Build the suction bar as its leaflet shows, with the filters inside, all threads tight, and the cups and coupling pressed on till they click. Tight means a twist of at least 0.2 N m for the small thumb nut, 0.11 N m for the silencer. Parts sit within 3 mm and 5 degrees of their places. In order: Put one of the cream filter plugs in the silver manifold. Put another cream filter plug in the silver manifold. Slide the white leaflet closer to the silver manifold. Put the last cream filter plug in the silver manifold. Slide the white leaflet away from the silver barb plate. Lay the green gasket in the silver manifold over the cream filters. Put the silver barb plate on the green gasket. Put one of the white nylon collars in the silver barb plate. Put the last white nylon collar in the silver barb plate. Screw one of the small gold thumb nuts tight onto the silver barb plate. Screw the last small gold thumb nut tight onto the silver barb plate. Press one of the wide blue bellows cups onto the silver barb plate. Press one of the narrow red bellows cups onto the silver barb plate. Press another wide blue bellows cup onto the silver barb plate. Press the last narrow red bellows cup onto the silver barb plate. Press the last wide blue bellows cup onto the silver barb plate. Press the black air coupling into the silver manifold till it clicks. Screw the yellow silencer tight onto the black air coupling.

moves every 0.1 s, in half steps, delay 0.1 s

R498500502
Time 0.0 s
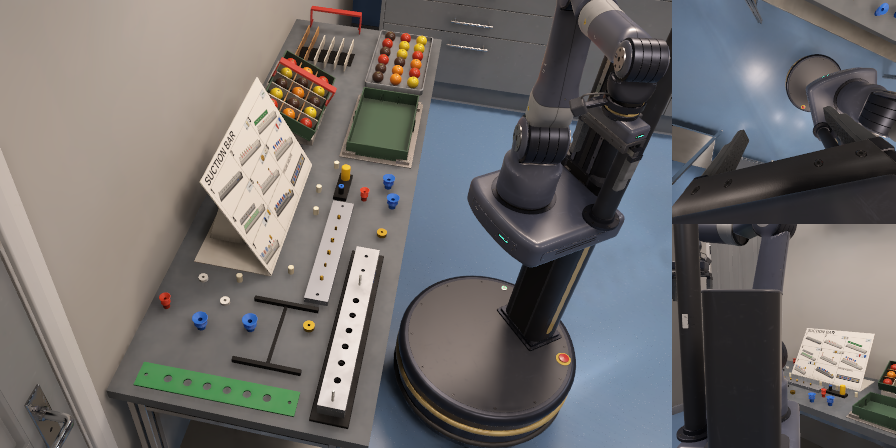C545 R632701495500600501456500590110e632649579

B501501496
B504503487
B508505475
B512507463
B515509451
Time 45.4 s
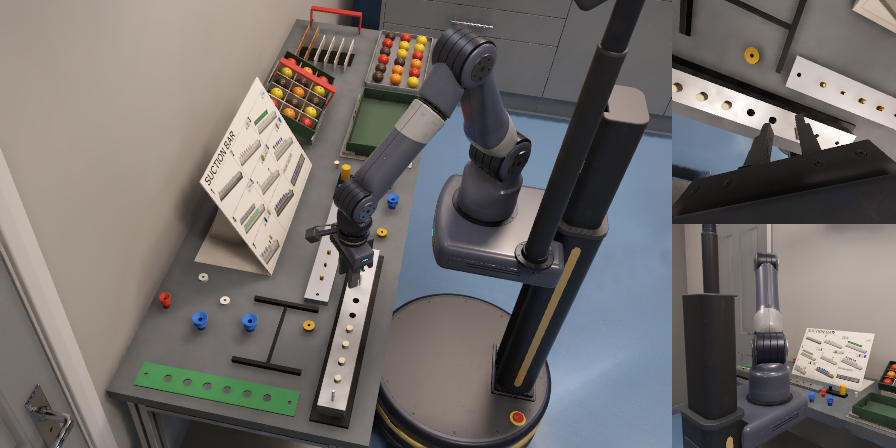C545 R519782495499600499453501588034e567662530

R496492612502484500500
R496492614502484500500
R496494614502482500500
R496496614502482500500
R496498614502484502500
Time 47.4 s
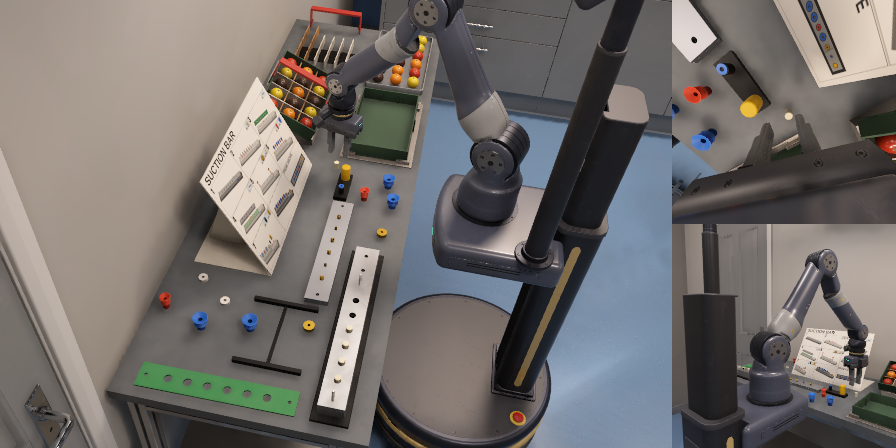C545 R514791611501600499411501545034e559666586

hold
R500502500500500500500
hold
hold
hold
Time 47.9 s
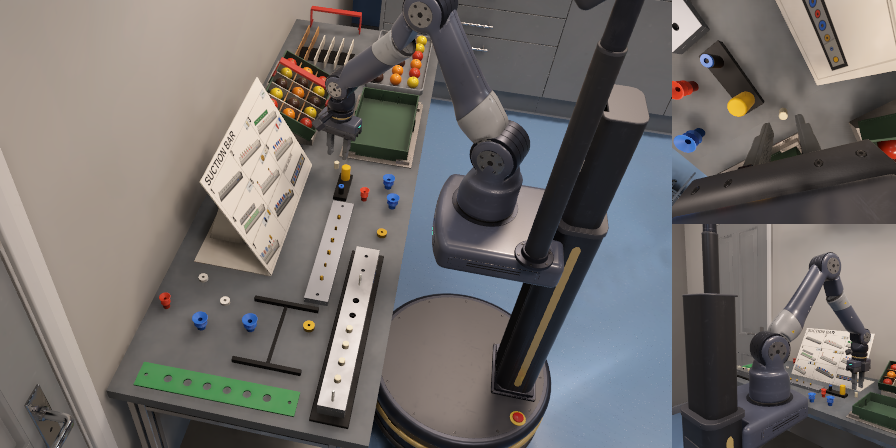C545 R514794613500600500410500544034e558668588

hold
hold
R502498498
hold
R502500498
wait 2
R500516498
R499532496
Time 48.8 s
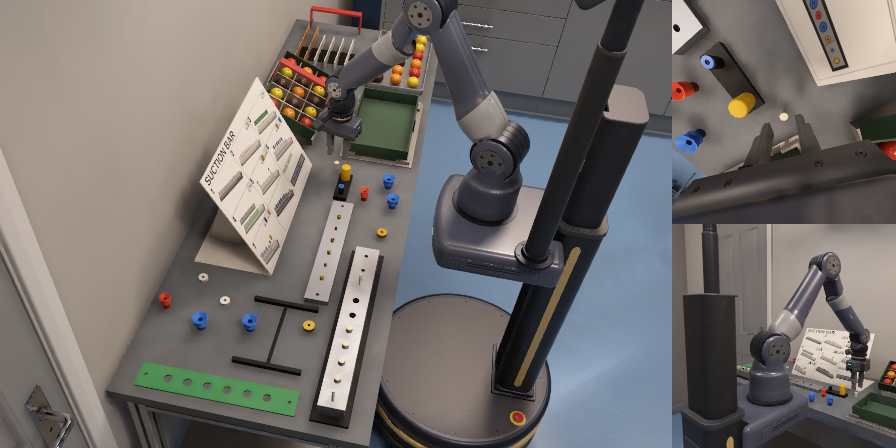C545 R514794613500600500410500544034e558668587

R499532496
R502524498
R502514500
R502506500
R500502500
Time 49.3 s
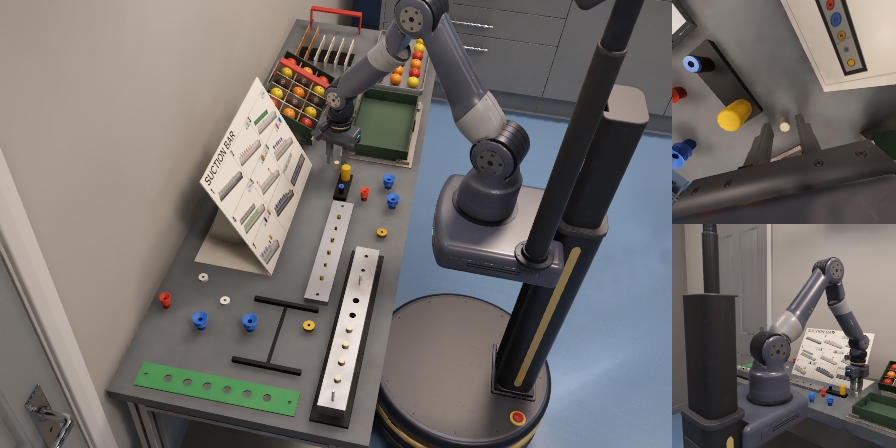C545 R513801612500600500410500544034e553672589

hold
hold
hold
R502498500500500500473
hold
hold
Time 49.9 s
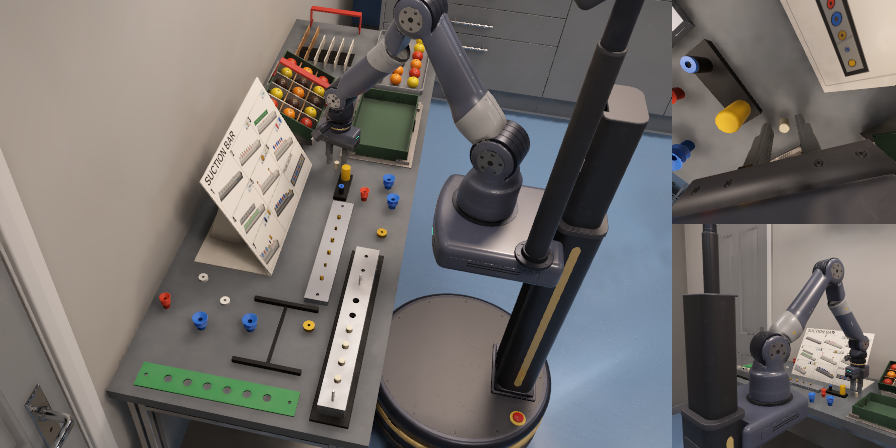C545 R513802612500600500410500544031e553672590

hold
hold
hold
R502486500
R501462496
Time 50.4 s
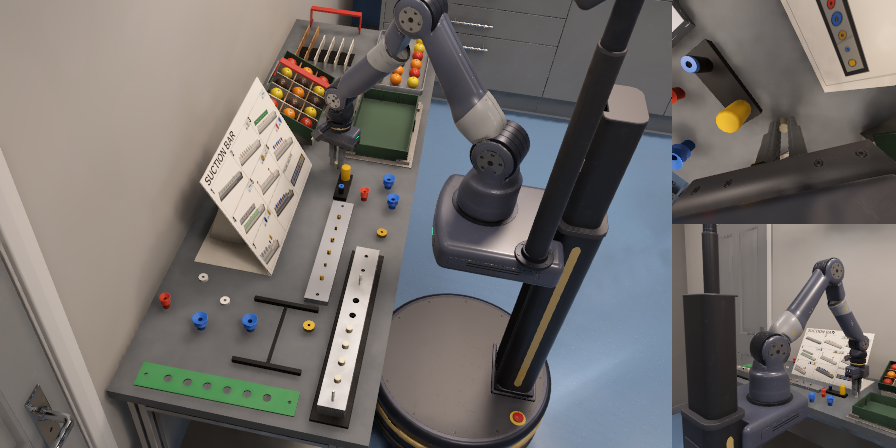C545 R513802612500600500410500544013e553672590

R503438481
R505422459
R506422436
R505432416
R507448404
